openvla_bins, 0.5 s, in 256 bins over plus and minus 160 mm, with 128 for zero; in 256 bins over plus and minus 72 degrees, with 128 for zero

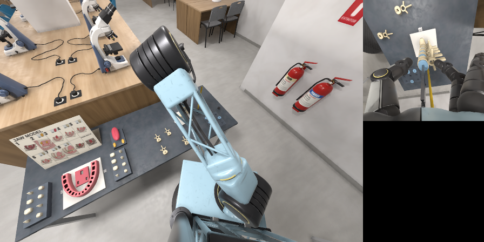R 6 -181 958, -1 54 84, -24 -82 53, 54, tips 0 -39 176, 30 121 160, 0 38 178, -30 124 158. Camera 998, 0 -54 -84

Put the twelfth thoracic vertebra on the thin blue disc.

78 171 92 129 144 144 92 128 128 128 128 127 129 128 128 128 128 128 128
